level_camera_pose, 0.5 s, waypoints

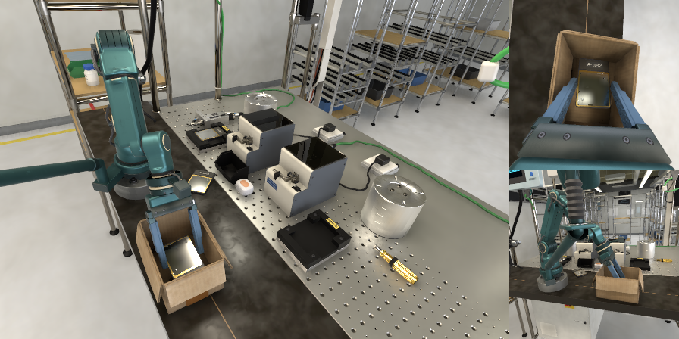R -111 512 378, 23 88 -42, -84 -4 -54, 66. Camera 578, 5 60 80, 100 -8 0
R472628344523588458416496446066

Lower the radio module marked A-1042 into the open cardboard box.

R472637345520592465418496443056
